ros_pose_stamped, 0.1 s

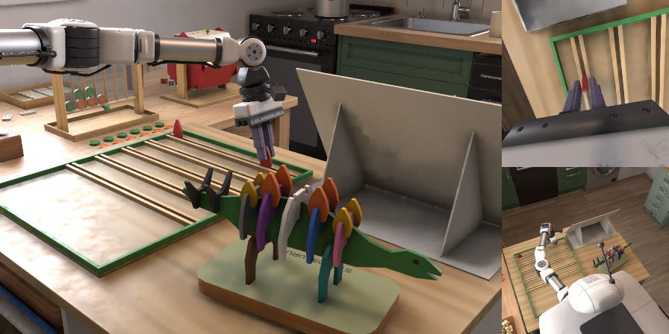R 909 -152 48, -2 -24 -97, -100 8 0, 17. Base. Camera -56 -838 487, 74 56 -37, 60 -80 0
pose: {position: {x: 0.9086, y: -0.1520, z: 0.0482}, orientation: {x: 0.674, y: -0.729, z: 0.080, w: 0.089}}
gripper: {position: 0.0167}
base: {forward: 0.0000, left: 0.0000, turn_left: 0.000}

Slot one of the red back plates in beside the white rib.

pose: {position: {x: 0.9086, y: -0.1520, z: 0.0482}, orientation: {x: 0.674, y: -0.729, z: 0.080, w: 0.088}}
gripper: {position: 0.0000}
base: {forward: -0.0001, left: -0.0001, turn_left: 0.000}
